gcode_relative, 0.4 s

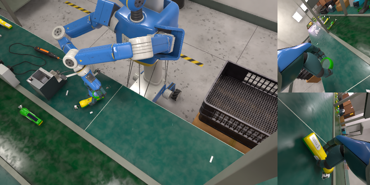R 507 -68 793, 39 -18 -90, 43 90 1, 31, tips 15 22 124, 20 68 125, 4 68 125. L 532 85 1063, 0 0 -100, 1 -100 0, 45, tips 17 -16 125, 21 -75 125, 4 -75 125. Base. Camera 839 637 2023, -39 -34 -86, -59 81 -5

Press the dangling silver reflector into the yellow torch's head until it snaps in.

T1 G91 G1 X18.1 Y9.0 Z23.7 A6.7 B11.9 C-13.5 S16.2
T2 G91 G1 X0.0 Y0.0 Z0.0 A0.0 B0.0 C0.0 S30.1
